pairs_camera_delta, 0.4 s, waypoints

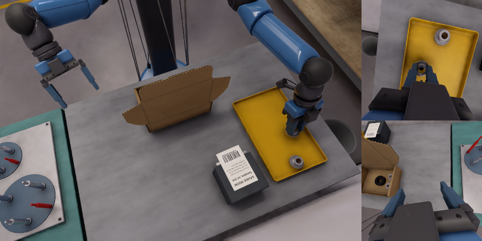R -300 -77 655, 41 78 47, -81 55 -21, 94. L 374 25 724, 15 65 74, -93 34 -11, 26. Base. Camera 724, -4 -41 -91

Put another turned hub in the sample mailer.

R: position x=+0 y=+0 z=+0 | L: position x=-4 y=-35 z=-73 grip=-26 | base forward=+0 left=+0 turn_left=+0.0
